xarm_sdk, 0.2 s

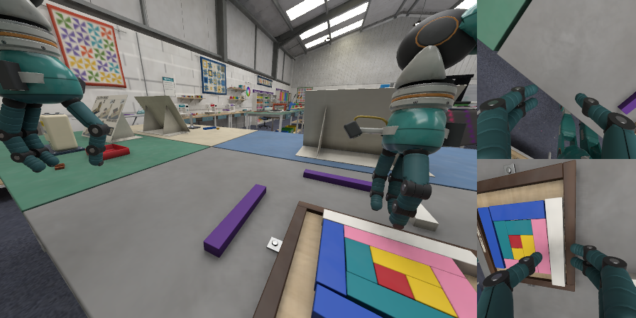R 433 -201 63, -22 10 -97, 88 -40 -24, 43, tips 0 -31 145, 12 29 147, -12 29 147. L 415 317 132, 0 0 -100, 26 -96 0, 57, tips 0 38 145, 12 -36 147, -12 -37 147. Base. Camera 201 11 217, 94 11 -33, 11 -99 0
right.set_servo_cartesian([432.6, -200.6, 63.5, -166.3, 0.1, 65.6])
right.set_gripper_position(287)
right.move_thumb(0.0, -30.6, 145.3)
right.move_index(11.5, 29.1, 146.9)
right.move_middle(-11.5, 29.3, 146.9)
left.set_servo_cartesian([415.2, 316.9, 131.5, 179.7, -0.2, 15.3])
left.set_gripper_position(386)
left.move_thumb(0.0, 37.8, 145.4)
left.move_index(11.5, -36.3, 146.6)
left.move_middle(-11.5, -36.9, 146.6)
base.move(0.0, 0.0, 0.0)

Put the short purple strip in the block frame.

right.set_servo_cartesian([461.6, -205.0, 70.6, -168.2, 0.2, 65.1])
right.set_gripper_position(363)
right.move_thumb(0.0, -35.9, 145.2)
right.move_index(11.5, 34.7, 146.8)
right.move_middle(-11.5, 34.8, 146.8)
left.set_servo_cartesian([415.3, 317.0, 131.4, 179.7, -0.2, 15.3])
left.set_gripper_position(390)
left.move_thumb(0.0, 37.6, 145.6)
left.move_index(11.5, -36.7, 146.7)
left.move_middle(-11.5, -37.3, 146.7)
base.move(-0.1, 0.0, 0.0)
